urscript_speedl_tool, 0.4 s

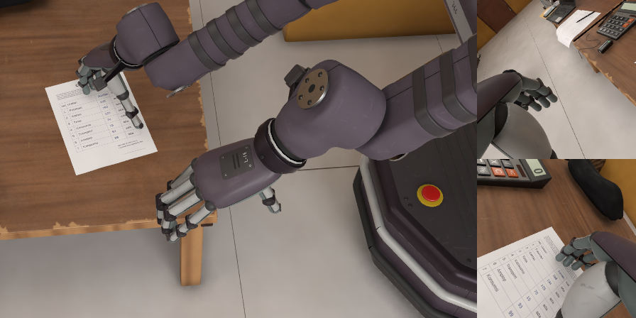R -159 1071 878, 8 99 -7, -73 11 68, 114, tips 15 -24 137, 21 109 141, 4 109 141, -13 110 136, -28 111 118. L 33 838 520, 0 100 0, 99 0 13, 114, tips 15 24 137, 21 -109 141, 4 -109 140, -13 -110 136, -28 -111 118. Camera 1400, 5 81 58, 100 -6 0

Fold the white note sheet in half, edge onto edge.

speedl(in_tool([-0.001, 0.001, 0.004, 0.00, 0.00, 0.00]), a=5) # right
rq_move(0) # right
set_thumb([0.000, 0.000, 0.000]) # right
set_index([0.000, 0.000, 0.000]) # right
set_middle([0.000, 0.000, 0.000]) # right
set_ring([0.000, 0.000, 0.000]) # right
set_little([0.000, 0.000, 0.000]) # right
speedl(in_tool([0.000, 0.000, 0.000, 0.00, 0.00, 0.00]), a=5) # left
rq_move(0) # left
set_thumb([0.000, 0.000, 0.000]) # left
set_index([0.000, 0.000, 0.000]) # left
set_middle([0.000, 0.000, 0.000]) # left
set_ring([0.000, 0.000, 0.000]) # left
set_little([0.000, 0.000, 0.000]) # left
